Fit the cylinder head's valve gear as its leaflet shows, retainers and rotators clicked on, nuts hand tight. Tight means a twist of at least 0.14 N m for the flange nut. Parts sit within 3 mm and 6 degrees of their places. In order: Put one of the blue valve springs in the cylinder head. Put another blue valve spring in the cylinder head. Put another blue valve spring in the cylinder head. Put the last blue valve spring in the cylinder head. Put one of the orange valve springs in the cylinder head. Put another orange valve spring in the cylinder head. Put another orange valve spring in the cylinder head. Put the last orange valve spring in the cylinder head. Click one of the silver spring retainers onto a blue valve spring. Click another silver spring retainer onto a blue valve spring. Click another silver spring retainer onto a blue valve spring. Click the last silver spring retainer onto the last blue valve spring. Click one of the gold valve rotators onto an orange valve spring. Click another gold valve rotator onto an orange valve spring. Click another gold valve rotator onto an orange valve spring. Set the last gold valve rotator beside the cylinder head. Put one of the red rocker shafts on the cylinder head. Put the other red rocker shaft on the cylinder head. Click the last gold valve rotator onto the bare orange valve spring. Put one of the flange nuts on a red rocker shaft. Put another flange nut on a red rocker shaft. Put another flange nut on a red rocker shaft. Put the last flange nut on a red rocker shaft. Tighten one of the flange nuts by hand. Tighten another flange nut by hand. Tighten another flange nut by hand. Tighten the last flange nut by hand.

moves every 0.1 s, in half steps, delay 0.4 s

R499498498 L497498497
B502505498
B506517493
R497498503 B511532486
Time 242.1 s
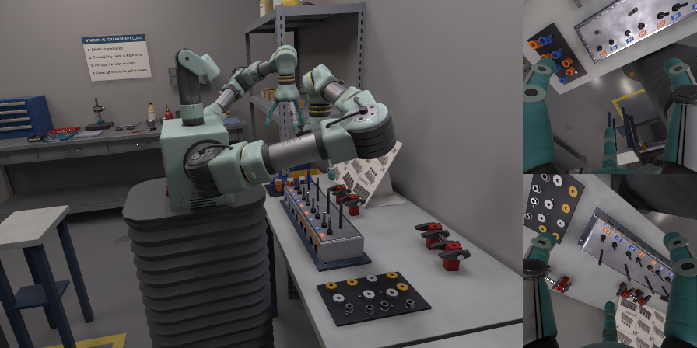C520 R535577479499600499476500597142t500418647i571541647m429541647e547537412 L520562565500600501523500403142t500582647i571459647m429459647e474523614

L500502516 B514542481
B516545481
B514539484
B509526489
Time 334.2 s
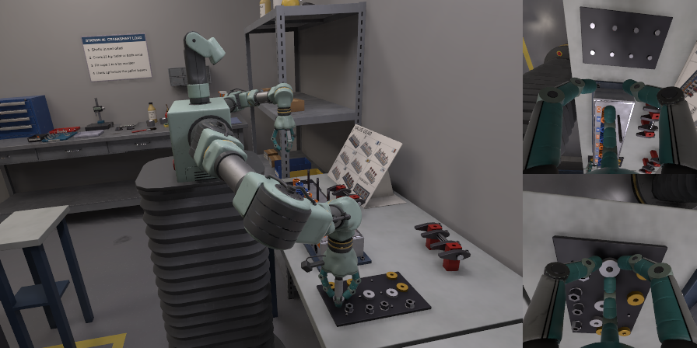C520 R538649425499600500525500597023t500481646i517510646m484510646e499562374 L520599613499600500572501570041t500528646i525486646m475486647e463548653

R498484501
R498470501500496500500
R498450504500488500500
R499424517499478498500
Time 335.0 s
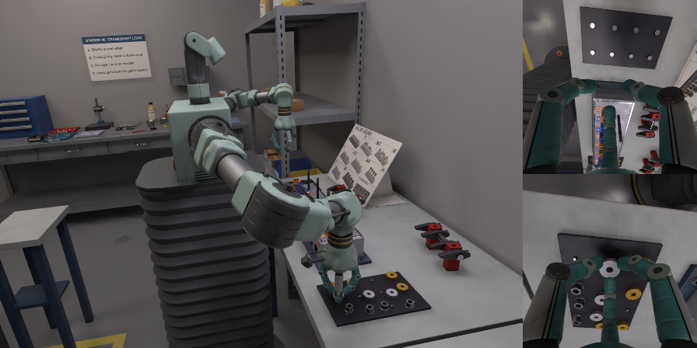C520 R538643425499600500521500598022t500481646i516510646m484510646e497559373 L520599613499600500572501570041t500528646i525486646m475486647e463548653

R516432612500464500500t500516492i482486489m517489490e605494563
R515436611500466500500t500512495i488490493m511492494e607484575
R512436610500464500500
R505442611500464500500
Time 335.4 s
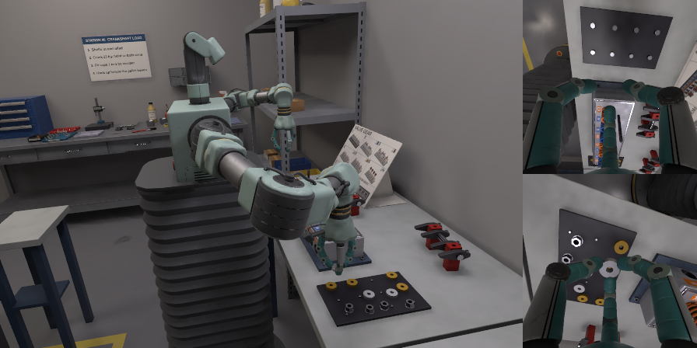C520 R539627437500600500500500600022t500481646i516510646m484510645e507558378 L520599613500600500572500570041t500528646i525486646m475486647e463548653

R498448616500464500500
R489462621500464500500
R483474626500464500500
R479490627501464502500
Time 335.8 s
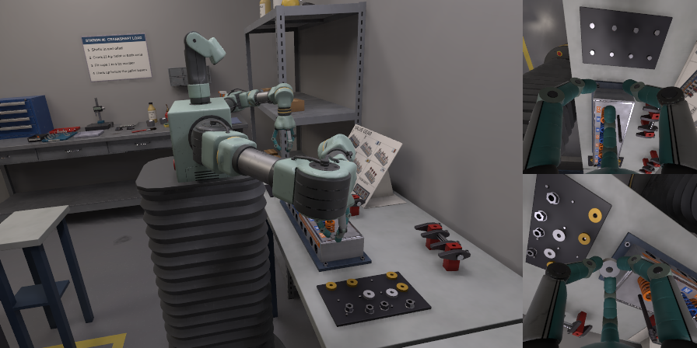C520 R542616457500600499478501598022t500481647i516509646m484510645e526554391 L521599613499600500572501570041t500528646i525486646m475486647e463548653

R482496628501466502500
R486502624501466502500
R489506614502468499500
R493520582502476499500
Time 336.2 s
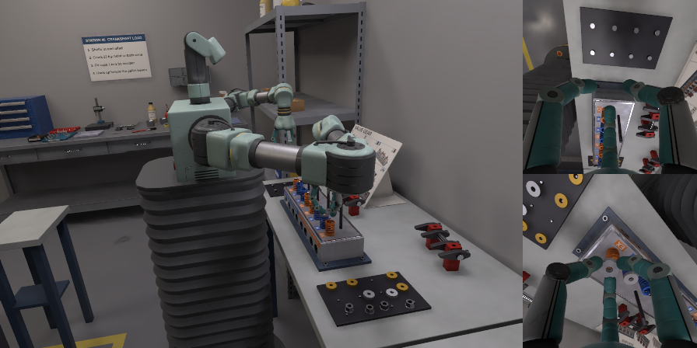C520 R540610479500600499457501590022t500480647i516509646m484510645e542553412 L520599613499600500572501570041t500528646i525486646m475486647e463548653

R496532548502486499500m510491494
R499528517
hold
hold
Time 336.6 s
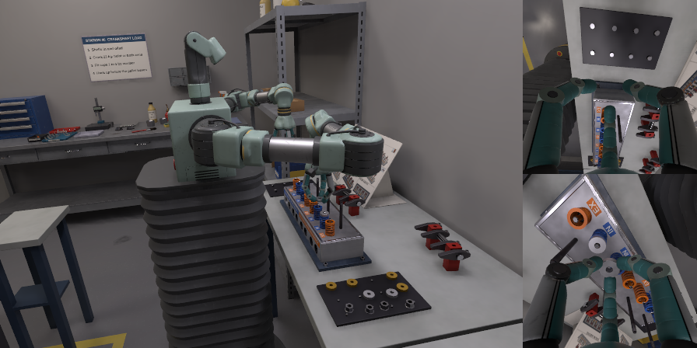C520 R538611502500600499439501579022t500480647i516509646m484510645e550554434 L520599613499600500572501570041t500528646i525486646m475486647e463548653

Rt500513494i489490493
hold
hold
hold
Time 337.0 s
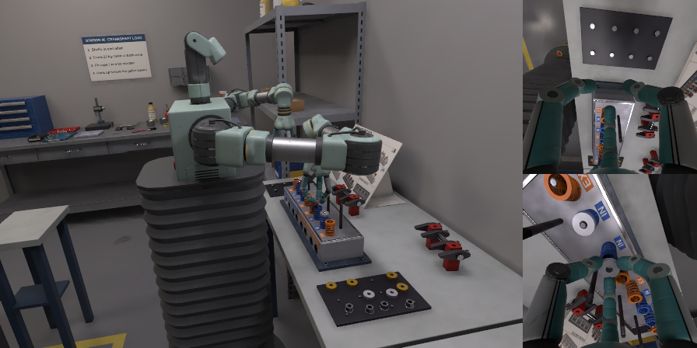C520 R538615506500600499436501577022t500480647i516509646m484509645e551556437 L520599613499600500572501570041t500528646i525486646m475486647e463548653

hold
R498498494
hold
hold
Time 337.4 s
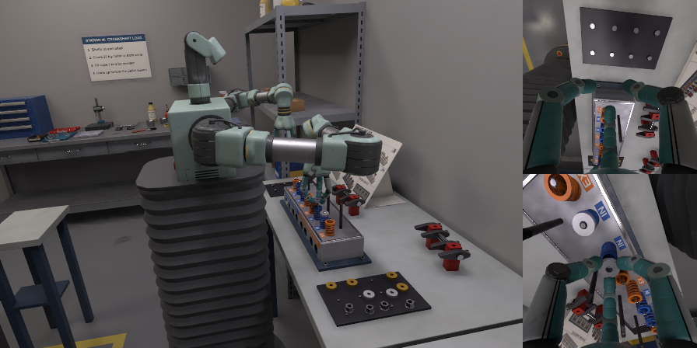C520 R538615506500600499436501577022t500480647i516509646m484509645e551556437 L520599613499600500572501570041t500528646i525486646m475486647e463548653

hold
R499498498
R500500500
R500502500
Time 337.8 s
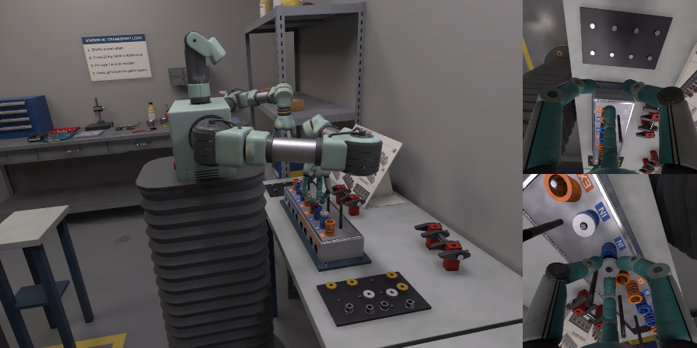C520 R538615505500600499436501577022t500480647i516509646m484509645e551556436 L520599613499600500572501570041t500528646i525486646m475486647e463548653

R498504501
R498506501
R499506498i489490494m509491495e500500500
R499508498
R499508498
R499512498
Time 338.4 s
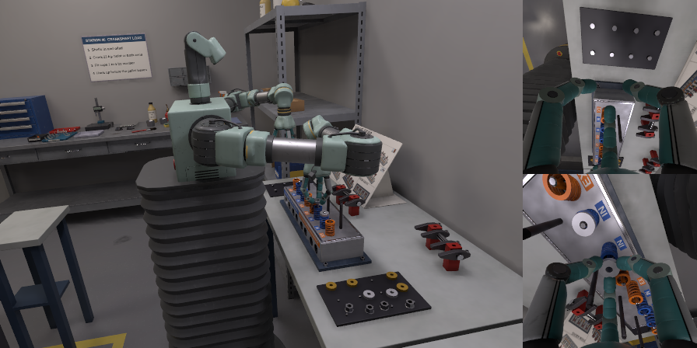C520 R538616506500600499436501577022t500480647i516509646m484509645e551557437 L520599613499600500572501570041t500528646i525486646m475486647e463548653

R499512498t500514493i488489493m511491494
R500512497
R497512497
R497512497m510491494
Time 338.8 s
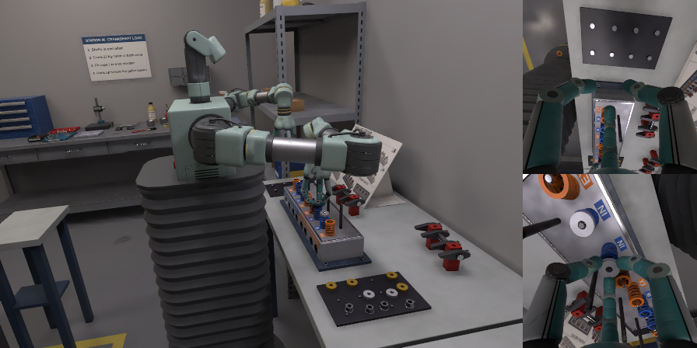C520 R538618506500600499436501577022t500480647i516509646m483509646e551558437 L520599613500600500572501570041t500528646i525486646m475486647e463548653

R499512498
R499514498t500516493i486487492m512489493
R499498498t500517492i484486490m515488491
hold
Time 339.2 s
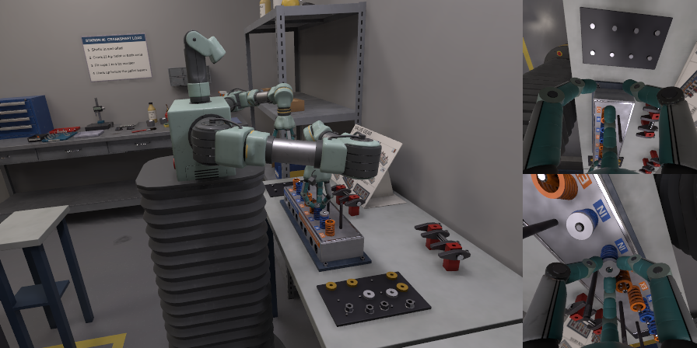C520 R538620506500600499436501577022t500481646i516509646m484509646e550559437 L520599613499600500572501570041t500528646i525486646m475486647e463548653

hold
hold
hold
hold
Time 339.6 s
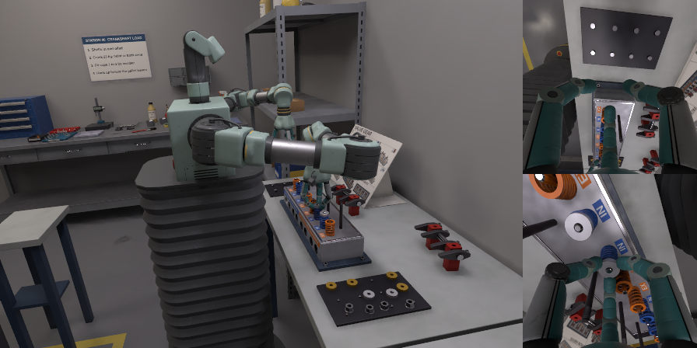C520 R538620506500600499436501577022t500481646i516509646m484509645e551559437 L520599613500600500572500570041t500528646i525486646m475486647e463548653

R500498497t500516493i485488491m513489492
R500494497t500507497i493494496m506495497
R500476497t500499500i501500500m499500500
R501454492500498500500t500498500i501501500m499501500
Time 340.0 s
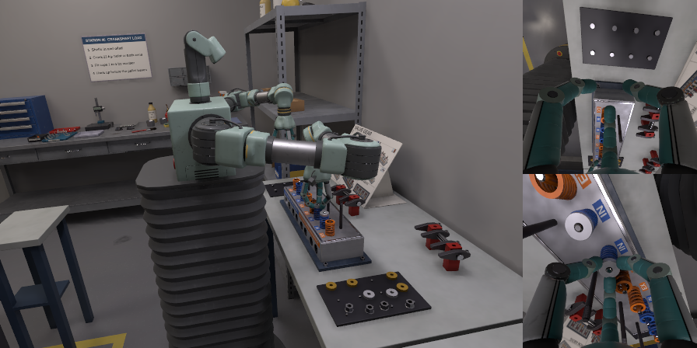C520 R538620506500600499436501577022t500481646i516509646m484509645e551559437 L520599613499600500572501570041t500528646i525486646m475486647e463548653

R502438465500494500500t500497500i502501500m498501500
R499442433500488500500i502501500
R503462401500482500500t500494500i506504500m494503500
R507480384500478500500m494503500
R515494375500476500500m495503501
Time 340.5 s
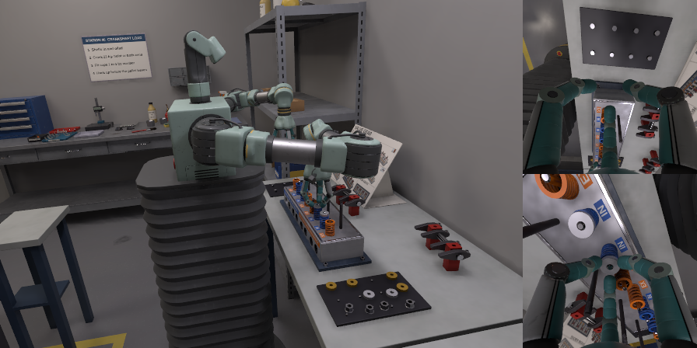C520 R539616506500600499435501576024t500479646i517510646m483510645e550555435 L521599613499600500572501570041t500528646i525486646m475486647e463548653

R521500375500476500500
R524510376500476500500
R525522377500476500500
R529532379500476500500
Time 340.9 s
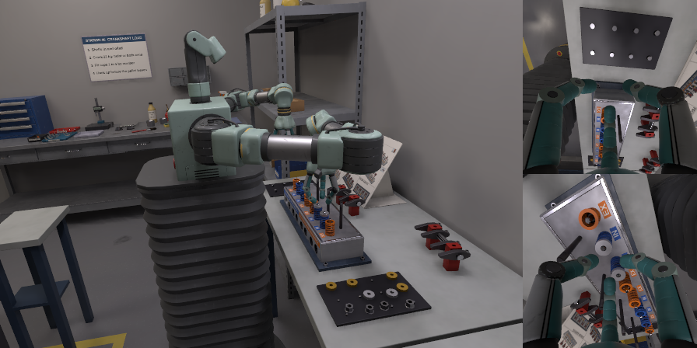C520 R540610489500600499427501569037t500473646i523513646m478513646e543550415 L520599613500600500572501570041t500528646i525486646m475486647e463548653

R533540384500476500500
R535546387499476498500
R534552391499476498500
R532560398499474498500
